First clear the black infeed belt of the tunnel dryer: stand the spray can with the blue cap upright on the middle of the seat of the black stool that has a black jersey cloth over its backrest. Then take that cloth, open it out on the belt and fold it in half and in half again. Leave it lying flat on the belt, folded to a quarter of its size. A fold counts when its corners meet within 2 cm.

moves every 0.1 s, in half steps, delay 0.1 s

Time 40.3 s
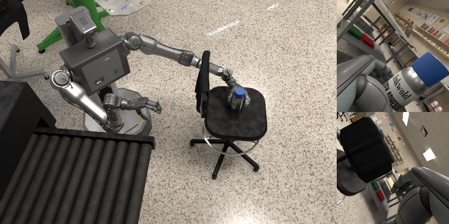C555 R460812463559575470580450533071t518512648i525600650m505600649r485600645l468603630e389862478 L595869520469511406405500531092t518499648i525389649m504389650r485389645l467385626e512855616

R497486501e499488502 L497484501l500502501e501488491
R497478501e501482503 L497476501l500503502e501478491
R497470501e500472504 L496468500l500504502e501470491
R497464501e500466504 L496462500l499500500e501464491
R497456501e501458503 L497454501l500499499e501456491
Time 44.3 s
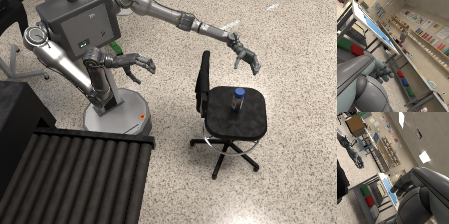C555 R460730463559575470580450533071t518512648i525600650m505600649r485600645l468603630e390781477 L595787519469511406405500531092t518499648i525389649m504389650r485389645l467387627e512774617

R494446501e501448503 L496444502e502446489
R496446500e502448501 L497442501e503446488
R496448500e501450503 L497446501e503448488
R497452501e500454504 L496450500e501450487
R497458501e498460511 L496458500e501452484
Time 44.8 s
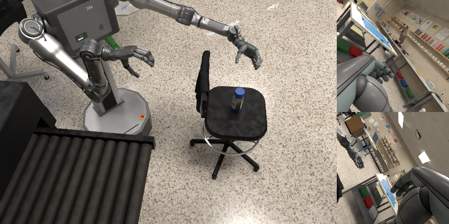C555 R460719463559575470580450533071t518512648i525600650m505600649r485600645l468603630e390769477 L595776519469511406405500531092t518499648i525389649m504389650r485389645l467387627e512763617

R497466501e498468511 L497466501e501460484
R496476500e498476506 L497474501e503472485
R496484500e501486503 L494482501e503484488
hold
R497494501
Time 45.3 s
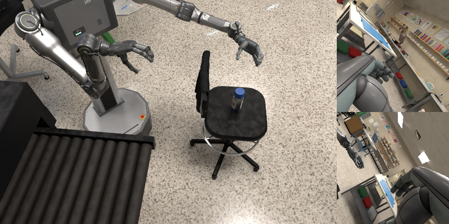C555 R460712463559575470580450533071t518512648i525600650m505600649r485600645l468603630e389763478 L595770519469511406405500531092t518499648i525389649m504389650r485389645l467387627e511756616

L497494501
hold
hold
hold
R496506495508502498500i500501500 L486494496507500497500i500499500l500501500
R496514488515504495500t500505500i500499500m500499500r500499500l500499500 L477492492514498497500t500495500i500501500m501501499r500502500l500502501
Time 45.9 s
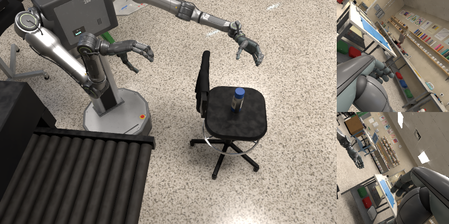C555 R460712463559575470580450533071t518512648i525600650m505600649r485600645l468603630e389762478 L595769519469511406405500531092t518499648i525389649m504389650r485389645l467387627e512755616

R495526478525508495500t500501500i500500499 L465490487522496495500t500499500i501500500r500501500l500499500
R494532472530510493500t500502500 L458488485525494495500t500499500r500501500l500501501
R496536469534512491500t500506500i500497500m500497500r500499500l500499500 L453488481528494494500t500492500i500504500m500503500r500502500l500503501
R496538469533512490500t500500499i500499501m500499500 L453488481529494492500t500499500i500500499m500502501r500501500l500501501
R498538470533512490500t500499500i500498501m500499500r500499500 L455486481529496492500t500499500i500503500m500503501r500503500l500502501
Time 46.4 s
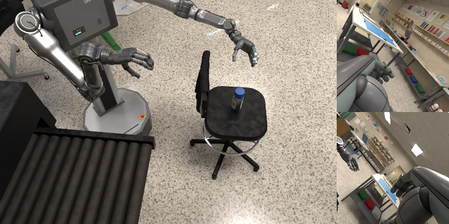C555 R460719458561577482580442516063t518517648i525598649m505598649r485599645l468601630e383768477 L588769516473528408404498528084t518493648i525392649m505392649r485391645l467390628e509756624

R498538470534510491500t500498500i500499500m500499500r500498500l500499500 L454488480529496492500t500498500i500501500m500501500
R496540469534510491500 L454488480530496493500t500492500i500504501m500502500
R496542466537512491500t500501500i500498500m500498500r500498500l500498500 L450488478532494494500t500499500i500503500m500502500r500502500l500501501
R497546465540514490500t500504500 L447488475535494494500t500499500
R496548462543514489500t500501500r500499500 L445488474536492492500t500495500i500504500m500503500r500502500l500502501
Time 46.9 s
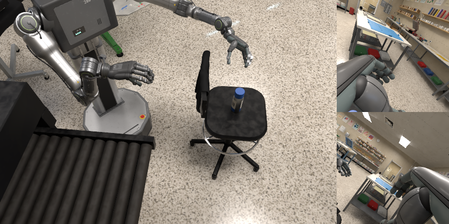C555 R461728452565576497576435493063t518515648i525596650m505596649r485597645l468599630e373775476 L578768512478550416403496523077t518490648i525395650m505395649r485394645l467392629e509756628

R496550462543514489500t500502500i500498500m500499500r500499500l500499500 L444490473537492491500t500501500i500501500m500502500r500502500
R496552462543514489500t500506499i500496499m500497499r500498500l500498500 L444492473537494491500t500501500m500501500r500503500l500502501
R496550462543516489500t500501500i500499500m500499500 L445492472539494492500i500501500m500501500l500501500
R497552465543516489500t500504500i500498500m500498500r500498500l500498500 L444496473538494493500t500499500i500503500m500503500r500502500l500503500
R497552465543516489500t500498500i501500500 L442498472538494493500t500496500i500502500m500501500l500502500
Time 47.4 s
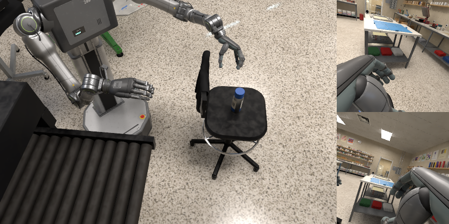C555 R461739444571569514569437464056t518520648i525593649m505594649r485595645l468597630e362782478 L567768507487572432401497516075t518490648i525397649m505397649r485398645l468396631e508759620

R495552463543514489500t501500500i500499500m500499500r500498500 L440502471538494493500t500501500i500500499m500501500l499496499
R496552462543514489500t500499500m500499500l500499500 L440504471539496492500t500499500i500502500m500503500r500502500l499497498
R496552462543514489500r500498500l500498500 L440508468540496493500t500493499i500504500m500503499r500504500l499500498
R497552465543516489500t500505500i500497500m500499500 L438512470540494493500t500500499i500502501m500501500r500501500l500497499
R496552466543516489500t500501500i500498500m500499500 L438518470539494494500t500499500i500504500m500503500r500503500l500499500
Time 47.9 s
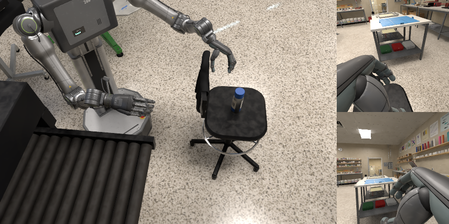C555 R461750437578556527559449438055t518520648i525592649m505592649r485592645l468594630e354787480 L556770502495589455400499510065t518485648i525402649m505401649r485401645l467399630e505766601

R496552466543516489500t500502500i500498500m500499500r500499500l500499500 L437522472539494494500t500498500i500502500m500501500r500503500l500503500
R497552465543516489500t500506499i500496499m500497499r500498500l500498500 L437526472539496494500t501488499i500505499m500503499r500505500l500508500
R497554465543514489500t500501500i500499500m500498500 L437530472540496493500t500498500i500502500m500502500r500502500l500501500
R497554465543514489500t500503500i500498500r500498500l500498500 L437532469540496493500t500499500i500504500m500505500r500504500l500501500
R496554466543516489500t500498501i500500501l500499500 L437534469540494493500l500504500
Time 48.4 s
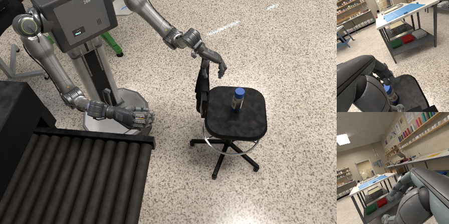C555 R462761429585539534548469418047t518525648i525588649m505589649r485590645l468592630e349791483 L543776497501598481400502504057t518480648i525406649m505404649r485405645l467401630e492774576

R497552467544516490500t500499500r500498500l500498500 L442532472538496493500t500493500i500503500m499500500r500503500l500506500
R497552467543516489500t500504500i500497500m500498500 L450528478531496496500t500500501i500501500m500501500l500499500
R500548471540514490500t500501500i500499499m500497500 L464518486521498497500t500498500i500502500l500501500
R498540477531512492500 Lt500502500i500501500m500503500
R498526484522508495500m500499500
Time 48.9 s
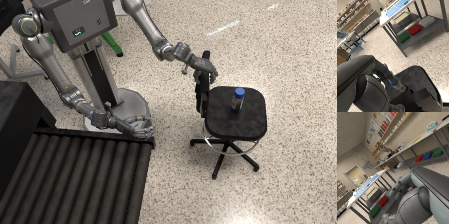C555 R462772421591521535537494407043t518526648i525586649m505587649r485588645l467590630e346792485 L533782493506600504400506501052t518478648i525410649m505408649r485408645l468405630e476778557

L497500501i500499500
R498502499t500499500
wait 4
L499498502
R501496503
hold
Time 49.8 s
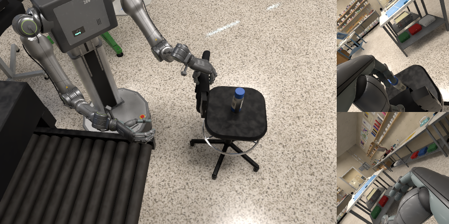C555 R462775420593517534534500406045t518525648i525587649m505587649r485588645l467590630e346793486 L533783493506600505400506502052t518479648i525409649m505409649r485408645l467406630e474778556

L499498502
hold
hold
L501514503t500499500i500501500r500501500l500501500
L503530502503500499500i500502500m500501500r500502500
L505548503t500496500l500502500
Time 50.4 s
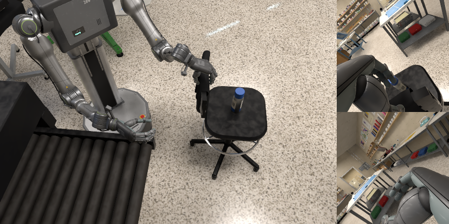C555 R462774420593517534534500406045t518525648i525587649m505587649r485588645l467590630e346792486 L533783493506600505400506502052t518479648i525409649m505409649r485409645l467406630e474778557

L503554502t500499500l500501500
L502546501t500498500i500502500l500501500
L499532502t500501500i500501500m500501500
L499516502
Li500499500
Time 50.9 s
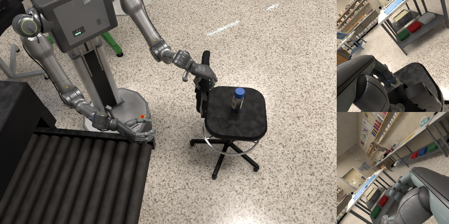C555 R462774420593517534534500406045t518525648i525587649m505587649r485588645l467590630e346792486 L535793493506600506400506502048t518477648i525412649m505411649r485410645l467408630e471782559

hold
Lt500499500i500502500m500501500r500502500l500501500
Lt500495500i500505500m500504500r500506500l500504500
Li500505500m500504500l500504500
Lt500496500i500505500m500504500r500506500l500504500
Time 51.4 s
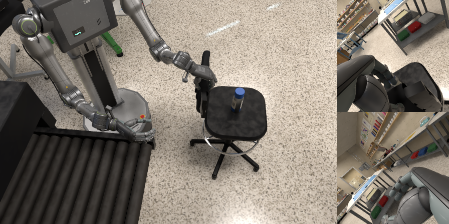C555 R462774420593517534534500406045t518525648i525587649m505587649r485588645l467590630e346793486 L535794493506600506400506502043t518475648i525415649m505414649r485414645l467411630e471782559

Lt500496500i500505500m500504500r500506500l500505500
Lt500496500i500505500m500504500r500506500
Lt500496500i500505500m500504500r500506500l500505500
Lt500495500i500505500m500504500r500506500l500505500
Lt500495500i500505500m500504500r500506500l500505500
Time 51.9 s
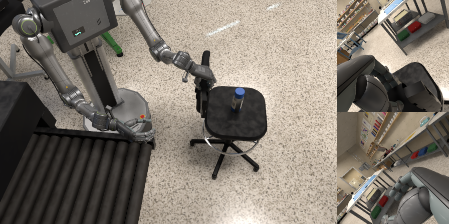C555 R462774420593517534534500406045t518525648i525587649m505587649r485588645l467590630e346792486 L534794493506600506400506502032t518471648i525423649m505420649r485424645l467418630e471782559

Lt500494500i500506500m500504501r500506500l500505500
L499500502t500498499i500507499m500504500r500507499l500505500
Li500503499m500505500r500508499l500505500
Lm500506499r500508499l500505500
Lm500506499r501502499l500506500
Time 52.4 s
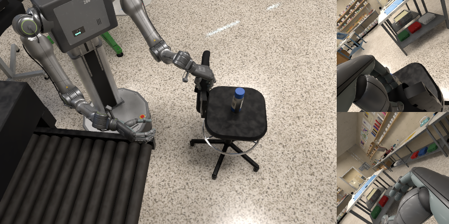C555 R462775420593517534534500406045t518525648i525587649m505587649r485588645l467590630e346792486 L535794493506600506400506502030t518473649i525425650m505425650r484429646l467426630e471782559

R496498502 Lm500501499r501502499l500503500
Lt500489498i500505499m500503499
Lt501482496i499509497m500505498r500504498
Lt501478495i499511497m500506498r500505498
hold
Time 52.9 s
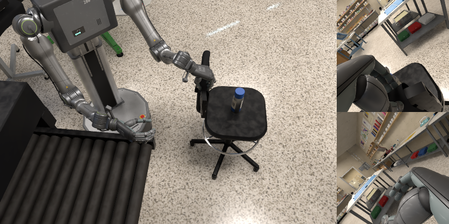C555 R462775420593517534534500406045t518525648i525587649m505587649r485588645l467590630e346793486 L535794493506600506400506502029t518472648i525426649m504425650r485429646l467430630e471782559

Lr501504498
Li500511497m501507498
Lt501478495i500512497l500501500
Lr500504499
Lm500508497
Lt501478494i499513496l500501500
L496502502501500503500
Lt501477494
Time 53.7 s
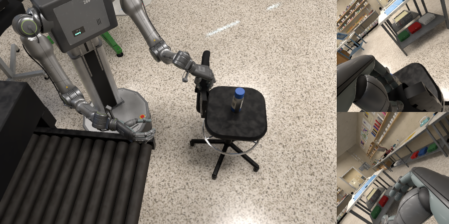C555 R462775420593517534534500406045t518525648i525587649m505587649r485588645l467590630e346793486 L535794493506600506400506502028t518471649i525426650m505425650r484429646l467431630e471782559

hold
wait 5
L493500503t501479495i500512496
L492498502
L492496502t501477494i499513496
L492494502i499514496m500509497r501505498
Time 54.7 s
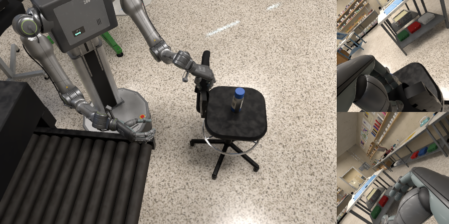C555 R462775420593517534534500406045t518525648i525587649m505587649r485588645l467590630e346793486 L535794493506600506400506502027t518470648i525425650m505425650r484428646l467432630e471782559

L494494501t501477494
Lt501483496i499512497m501508498r501504499
L497496501t501491498i500509498m501506498r500501500l500501500
L499500502t501497500l500502500
Lm500504499
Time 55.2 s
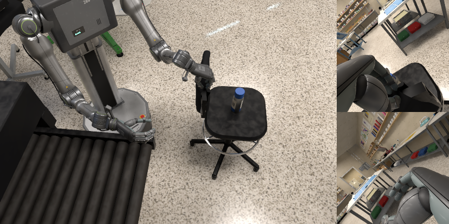C555 R462774420593517534534500406045t518525648i525587649m505587649r485588645l467590630e346793486 L534792493506600506400506502011t517459646i525431649m505429649r485433644l467432630e472781559

Lt501495499i499505498m500503499r500501500
Lt501493498i499506498m500503499l500501500
Lt502492498i500506498m500504499l500501500
Lt502491498i500507498r500501500l500501500
Lt502490498l500501500
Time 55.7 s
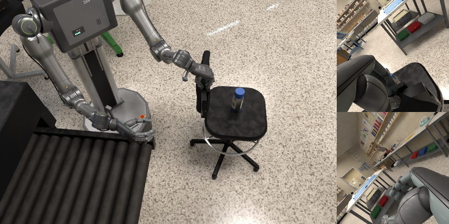C555 R462775420593517534534500406045t518525648i525587649m505587649r485588645l467590630e346793486 L534792493505600506400505502008t517459647i525432649m505433648r485433644l467434630e472781559

Lt502489497i499509498m500502500r500501500l500501500
Lt502487496m500503499r500501500l500502500
Lt502486495i499511496m500503499r500502499
Lt502485495i500511496m500503499l500502500
Lt503485496i500512496
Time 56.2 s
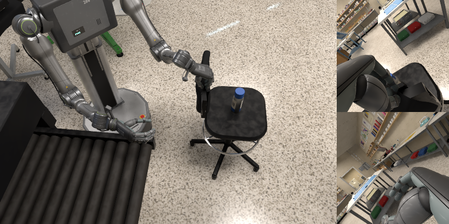C555 R462775420593517534534500406045t518525648i525587649m505587649r485588645l467590630e346793486 L534792493505600506400505502004t517457646i525433649m505437647r485435644l467436630e472781559

hold
Lm500501500l500501500
Lt502485495i499511496m500502500l500502500
Li499512496
hold
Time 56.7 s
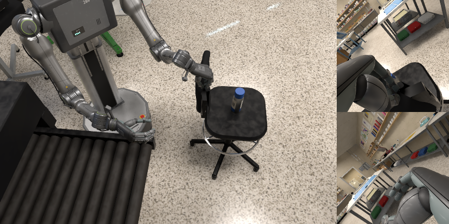C555 R462774420593517534534500406045t518525648i525587649m505587649r485588645l467590630e346793486 L534792493505600506400505502000t517455647i526435649m505440647r485436643l467438630e472781559

Lm500501500
Lt502484495l500501500
Li498512496
hold
Li498513495m500501500
hold
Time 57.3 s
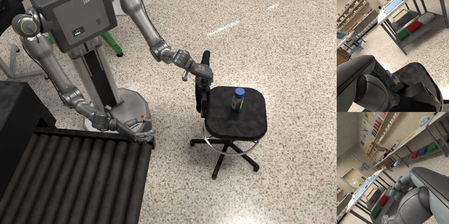C555 R462775420593517534534500406045t518525648i525587649m505587649r485588645l467590630e346793486 L534792493505600506400505502000t517455647i525436650m505442647r485436643l467440630e472781559

Lt503483494
hold
hold
Lm500501500
hold
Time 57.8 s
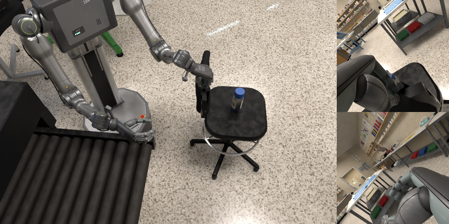C555 R462775420593517534534500406045t518525648i525587649m505587649r485588645l467590630e346793486 L534792493505600506400505502000t517454647i524437649m505442647r485436643l467440630e472781559

Lt503485495
hold
hold
hold
hold
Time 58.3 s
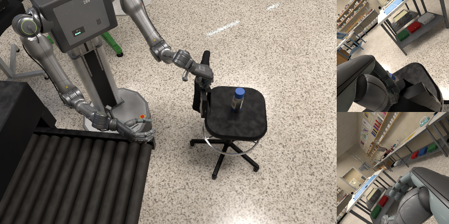C555 R462775420593517534534500406045t518525648i525587649m505587649r485588645l467590630e346793486 L534792493505600506400505502000t517450646i524440648m505442647r485436643l467440630e472781559

hold
hold
hold
hold
hold
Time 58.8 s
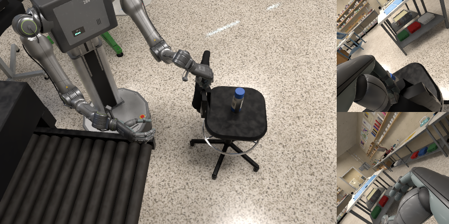C555 R462775420593517534534500406045t518525648i525587649m505587649r485588645l467590630e346793486 L534792493505600506400505502000t517450646i524440648m505442647r485436643l467440630e472781559

hold
hold
hold
hold
hold
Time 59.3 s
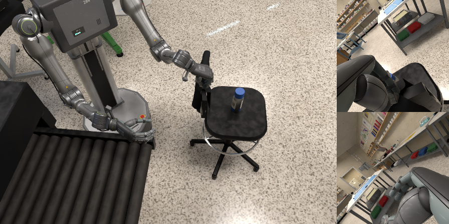C555 R462775420593517534534500406045t518525648i525587649m505587649r485588645l467590630e346793486 L534792493505600506400505502000t517450646i524440648m505442647r485436643l467440630e472781559

hold
hold
hold
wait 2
L500498504t503486495i500509497m500502499
L500492504i500510497
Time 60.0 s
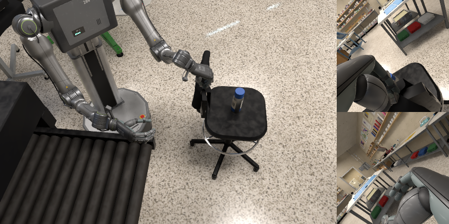C555 R462775420593517534534500406045t518525648i525587649m505587649r485588645l467590630e346793486 L534792493505600506400505502000t517450646i524440648m505442647r485436643l467440630e472781559

L500482504t503485494i499510496m500503499
L499470502499502497500i499511496
L496460502498504492500t503485494
L494466501497504491500
Li498512495m501504498
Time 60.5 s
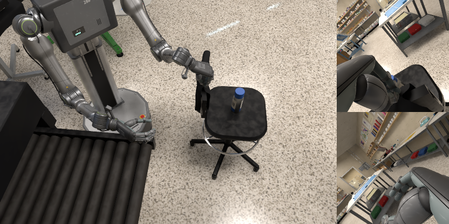C555 R462775420593517534534500406045t518525648i525587649m505587649r485588645l467590630e346793486 L535787493508600505400508503000t517449646i526440649m504442648r485436643l467440630e473781558

hold
hold
Lt503486495i499510496m500502499l500496500
Lt501495498i500505498m499500500r500499501
Lt501503501i500500499m500498501r500498501
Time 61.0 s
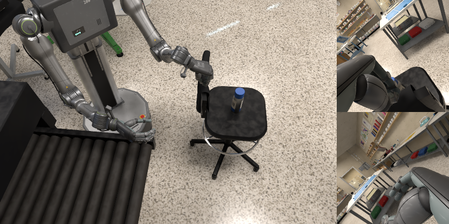C555 R462775420593517534534500406045t518525648i525587649m505587649r485588645l467590630e346793486 L534786493510599504401509504000t517450646i525440649m505442648r485436644l467438630e472781558

hold
Li500501500
Lt500501500i500501500
hold
Lt501492497i499506498m500502499r500501500
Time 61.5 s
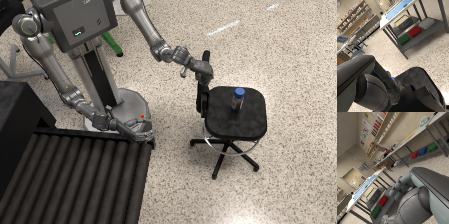C555 R462775420593517534534500406045t518525648i525587649m505587649r485588645l467590630e346793486 L534786493510599504401509504000t517453647i526439649m505440649r485434644l467436630e472781558

Lt502484494i499509496m500504498r500502499
Lt503483494i499510496m500504498
Lt502492497i499505498m500502499r500501500
Lt501498499i499503499m500501500r500499501
L502496501500500507500t501500500i500501499m500499500l500499500
L506496502499500516500t500503501i500496500m500496500r500499500l500497500
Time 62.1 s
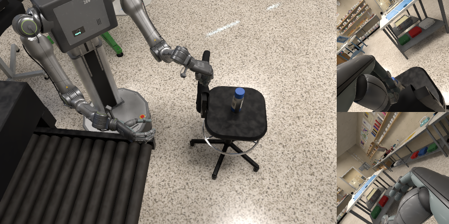C555 R462775420593517534534500406045t518525648i525587649m505587649r485588645l467590630e346793486 L534786493510599504401509504000t517450646i526440649m504441648r485435644l467436630e472781558

L514496500497498527500t500508501i500490501m500492500r500496500l500494500
L519496500497498534500t500505502i500494501m500494501r500498500
L522494502497498538500t500506501i500493500m500493501r500496500l500494500
L522494502497498541500i500497500
L524498503496498543500t501505500i499495500m500494500r500494500l500494500
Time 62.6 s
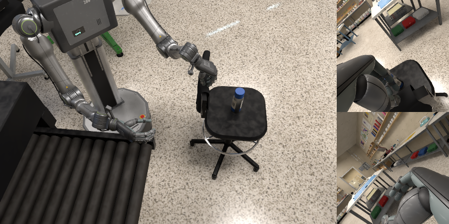C555 R462775420593517534534500406045t518525648i525587649m505587649r485588645l467590630e346793486 L537786493490599503401490503007t517457648i526431650m504433649r485432644l467430630e484773560

L522500502496498543500t501501500i499499500m500498500r500498500l500498500
L522504502495496544500t501503500i499497499m500496500r500496500l500496500
L522506502495496544500t500501500i500499499m500498500r500498500l500498500
L523508501495496544500t500505500i500495500m500495500r500495500l500495500
L523510501496498543500t500502500i500498500m500498500r500498500l500498500
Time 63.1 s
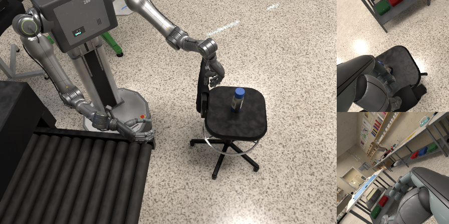C555 R462775420593518534534500406045t518525648i525587649m505587649r485588645l467590630e346793486 L540787493461592501408461502017t518462648i525427649m504427649r485426644l467424630e499761562

L521508501496498536500t500505500i500495500m500495500r500496500l500496500
L513506501497498527500t500506500i500494500m500494500r500494500l500495500
L505502503497498515500
hold
hold
